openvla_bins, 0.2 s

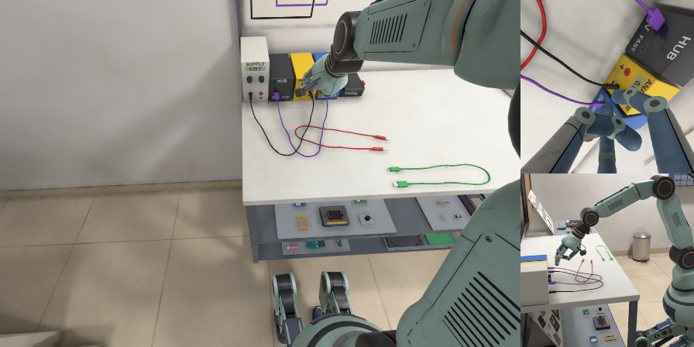R 168 -246 610, -3 -3 100, -5 -100 -3, 22, tips 0 28 100, 13 8 146, -12 6 146. Base. Camera 451, 0 -55 -84

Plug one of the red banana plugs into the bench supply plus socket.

128 128 124 122 128 128 37 128 128 128 128 128 129 128 128 128 128 128 128
